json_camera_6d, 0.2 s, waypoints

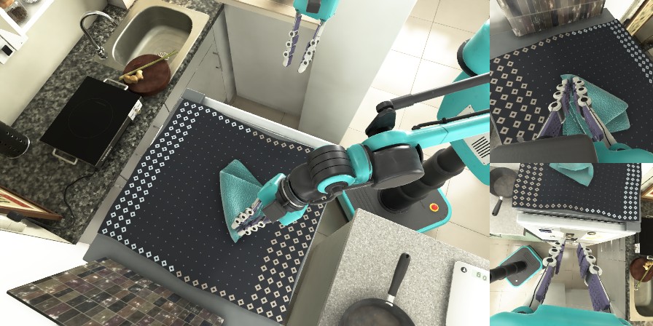R 123 -246 734, -21 72 66, -85 -47 24, 26. L -6 138 676, -58 50 64, -67 -74 -3, 7. Camera 2041, -6 -36 -93
{"right": {"position": [0.123, -0.246, 0.734], "rotation": [-0.483, 0.515, -0.708, -0.850, -0.470, 0.239], "gripper": 0.026}, "left": {"position": [-0.006, 0.138, 0.676], "rotation": [-0.463, 0.447, -0.765, -0.670, -0.741, -0.028], "gripper": 0.007}}

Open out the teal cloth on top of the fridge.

{"right": {"position": [0.123, -0.246, 0.734], "rotation": [-0.483, 0.515, -0.708, -0.850, -0.470, 0.238], "gripper": 0.026}, "left": {"position": [-0.006, 0.142, 0.678], "rotation": [-0.460, 0.447, -0.767, -0.673, -0.739, -0.027], "gripper": 0.006}}
